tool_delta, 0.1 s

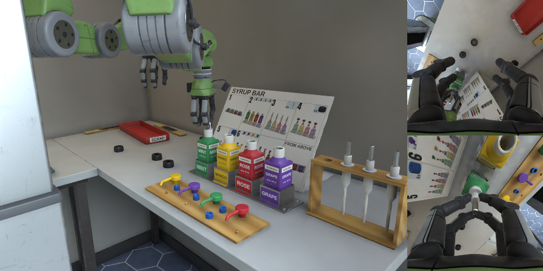R -6 246 1043, 0 100 0, -34 0 -94, 9, tips 19 -12 145, 18 13 145, -18 5 142, -18 -5 142. L -182 124 1199, 0 100 0, 25 0 97, 74, tips 18 45 146, 18 -45 146, -18 -45 146, -18 44 147. Base. Camera 1220, -1 27 96, 100 3 0

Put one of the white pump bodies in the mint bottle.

R500500501500500500491t500513494i500479490m500485492r500515492 L500500500500500500501t500500500i500500500m500500500r500500500 B500500500
